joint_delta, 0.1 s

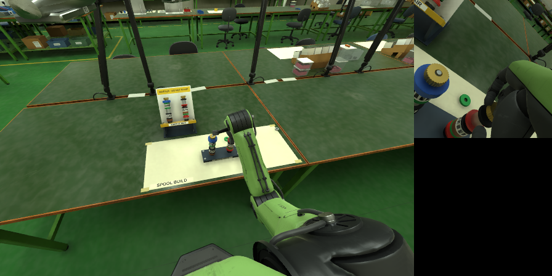R joints 22 15 114 -101 9, 537 -274 147, -2 -15 -99, 97 -23 2, 18, tips 18 23 106, 19 71 107, 6 43 75, -10 40 66. Torso joints 649. Base. Head -18 48. Camera 123 -24 663, 64 -21 -74, -31 -95 0

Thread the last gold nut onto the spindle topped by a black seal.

R496538497485551501t499500500i498500500m500500500r500500500 B500500501 E501499
